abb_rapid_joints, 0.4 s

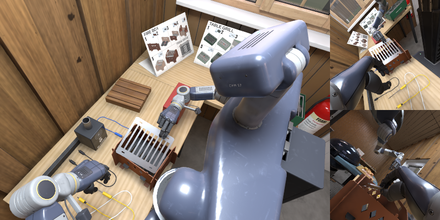R joints 100 53 -124 109 135 -65 -110, 265 -73 1025, 6 77 -64, -12 64 76, 0, tips 14 38 124, 23 50 124, 6 54 125, -10 41 57, -21 40 52. L joints 80 77 -72 110 117 -95 -61, 330 249 1129, 0 0 -100, 8 100 0, 22, tips 15 -29 124, 24 -65 126, 6 -66 125, -10 -40 66, -22 -39 59. Torso joints 680. Base. Camera 96 332 1793, 24 -55 -80, -87 -49 8
T_ROB_R: MoveAbsJ [99.6,52.7,-123.9,109.0,135.0,-64.9,-110.3], vmax, fine, tool0;
T_ROB_R: g_MoveTo 0.0;
T_ROB_R: Set_thumb [14.3,38.3,123.9];
T_ROB_R: Set_index [23.2,50.2,124.2];
T_ROB_R: Set_middle [5.5,54.3,125.1];
T_ROB_R: Set_ring [-9.7,40.8,56.9];
T_ROB_R: Set_little [-21.2,40.4,51.5];
T_ROB_L: MoveAbsJ [80.4,76.7,-71.8,109.5,117.4,-95.0,-60.8], vmax, fine, tool0;
T_ROB_L: g_MoveTo 21.7;
T_ROB_L: Set_thumb [15.1,-28.6,124.4];
T_ROB_L: Set_index [23.9,-65.0,125.7];
T_ROB_L: Set_middle [6.4,-65.5,125.2];
T_ROB_L: Set_ring [-10.2,-40.1,65.8];
T_ROB_L: Set_little [-21.5,-38.9,59.2];
Set_torso [679.8];
Set_base [0.0,0.0,0.0];

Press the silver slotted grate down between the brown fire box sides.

T_ROB_R: MoveAbsJ [98.7,55.4,-124.0,112.9,137.9,-59.5,-102.1], vmax, fine, tool0;
T_ROB_R: Set_thumb [17.6,57.2,116.9];
T_ROB_R: Set_index [21.8,44.8,122.0];
T_ROB_R: Set_middle [5.1,44.7,119.6];
T_ROB_R: Set_ring [-10.2,43.1,55.6];
T_ROB_R: Set_little [-21.4,41.9,51.2];
T_ROB_L: MoveAbsJ [80.4,76.7,-71.8,109.5,117.5,-95.0,-60.8], vmax, fine, tool0;
T_ROB_L: g_MoveTo 21.4;
T_ROB_L: Set_thumb [14.9,-28.6,124.6];
T_ROB_L: Set_index [23.8,-64.9,125.6];
T_ROB_L: Set_middle [6.4,-65.0,125.3];
T_ROB_L: Set_ring [-10.3,-40.1,65.8];
T_ROB_L: Set_little [-21.1,-39.7,58.7];
Set_base [0.0,0.1,0.0];
